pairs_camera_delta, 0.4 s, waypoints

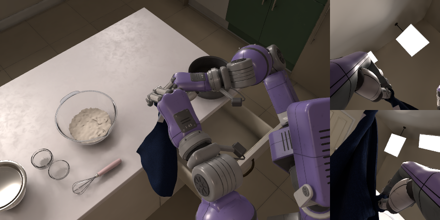R 8 -16 895, -58 57 58, -81 -37 -45, 0, tips 16 37 125, 20 53 126, 4 51 126, -10 43 55. L -7 -24 691, -45 -23 87, 25 90 37, 0, tips 14 -38 125, 20 -50 125, 3 -49 126, -12 -47 122. Camera 2047, 0 -57 -82

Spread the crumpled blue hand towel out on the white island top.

R: position x=-1 y=+2 z=+4 rotation rx=+0.1 ry=+0.5 rz=-0.5 grip=-1 thumb thumb_x=+2 thumb_y=+29 thumb_z=-13 index index_x=+0 index_y=-17 index_z=-7 middle middle_x=+1 middle_y=-12 middle_z=-7 ring ring_x=+0 ring_y=+0 ring_z=+0 | L: position x=-4 y=-2 z=-6 rotation rx=+0.8 ry=-0.3 rz=-0.4 grip=+1 thumb thumb_x=+4 thumb_y=-30 thumb_z=-13 index index_x=-1 index_y=+17 index_z=-8 middle middle_x=+2 middle_y=+8 middle_z=-4 ring ring_x=+0 ring_y=-1 ring_z=+0
